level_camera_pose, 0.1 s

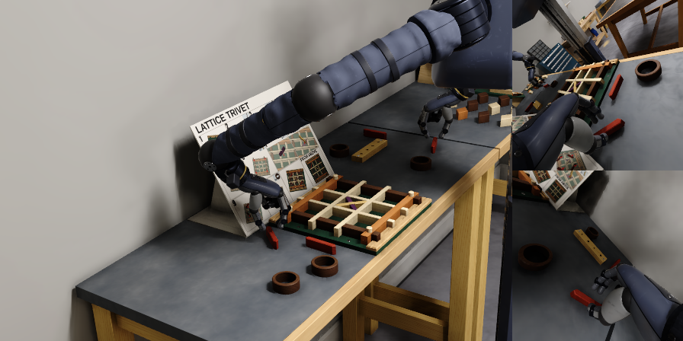R 491 816 2116, -6 100 2, -95 -7 31, 24, tips 15 27 124, 24 67 125, 6 66 126, -10 40 66, -21 40 59. L -13 816 1581, 7 100 1, -97 7 -22, 25, tips 14 -27 125, 24 -67 126, 6 -67 126, -10 -40 66, -21 -39 59. Base. Camera 866, -2 39 92, 100 6 0
R623704779494600502405493531024t500500500i500500500m500500500r500500500l500500500 L497704645507600501403507478025t500500500i500500500m500500500r500500500l500500500 B500500500

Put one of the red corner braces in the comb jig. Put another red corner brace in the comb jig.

R622706779493600502405493531024r500501499 L497706645507600502403507477025i500501500r500499500l500500499
